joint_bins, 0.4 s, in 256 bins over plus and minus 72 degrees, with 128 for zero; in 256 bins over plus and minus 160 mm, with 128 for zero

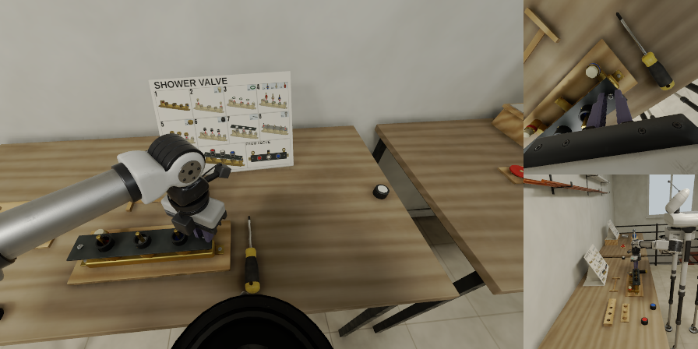R joints -94 107 79 143 71 83 -20, 508 95 99, 0 1 -100, -49 -87 -1, 16. Torso joints 585. Base. Head -6 47. Camera 249 -8 557, 68 -7 -73, -10 -100 0

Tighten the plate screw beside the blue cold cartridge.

128 128 128 128 128 128 128 0 128 128 128 128 128 128
